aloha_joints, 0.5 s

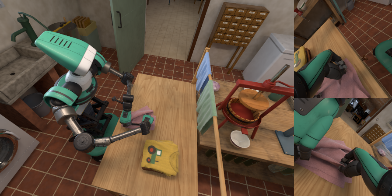R joints 90 41 -77 76 118 -68 -65, 582 -97 829, 0 14 -99, -3 99 14, 0, tips 17 40 124, 21 56 126, 5 53 125, -13 56 122, -29 58 110. L joints 75 8 -64 95 68 -88 -16, 431 -118 829, 1 21 -98, 3 98 21, 0, tips 14 -41 123, 20 -51 124, 4 -55 125, -13 -54 122, -29 -58 110. Torso joints 156. Base. Camera 666 -599 1732, -11 64 -76, 97 22 5
[1.309, 0.134, -1.110, 1.657, 1.190, -1.537, -0.280, 0.00, 0.014, -0.041, 0.123, 0.020, -0.051, 0.124, 0.004, -0.055, 0.125, -0.013, -0.054, 0.122, -0.029, -0.058, 0.110, 1.562, 0.707, -1.345, 1.334, 2.064, -1.186, -1.136, 0.00, 0.017, 0.040, 0.124, 0.021, 0.056, 0.126, 0.005, 0.053, 0.125, -0.013, 0.056, 0.122, -0.029, 0.058, 0.110, 0.156, 0.000, 0.000, 0.000]

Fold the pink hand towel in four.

[1.264, 0.137, -1.084, 1.669, 1.180, -1.449, -0.295, 0.34, 0.015, -0.023, 0.125, 0.021, -0.071, 0.125, 0.004, -0.071, 0.126, -0.013, -0.071, 0.122, -0.027, -0.073, 0.109, 1.594, 0.725, -1.365, 1.348, 2.014, -1.222, -1.104, 0.32, 0.015, 0.024, 0.125, 0.021, 0.070, 0.125, 0.004, 0.069, 0.126, -0.012, 0.070, 0.121, -0.028, 0.072, 0.110, 0.156, 0.000, 0.000, 0.000]
